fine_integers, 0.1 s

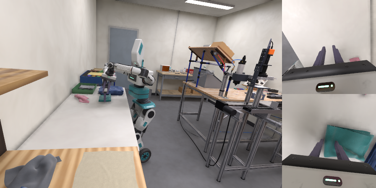R 437 -117 849, -4 -13 -99, -28 -95 13, 50. L 536 208 1052, 19 -7 -98, 85 -49 20, 30. Base. Camera 945 1485 1455, -51 -81 -29, -85 51 9
43724,-11656,84851,29793,-4297,-283,4991,53566,20819,105226,25741,15027,1992,3024,0,0,0

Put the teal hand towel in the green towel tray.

43724,-11656,84450,29791,-4302,-282,4994,53567,20816,105225,25741,15027,1992,3024,-2,0,0
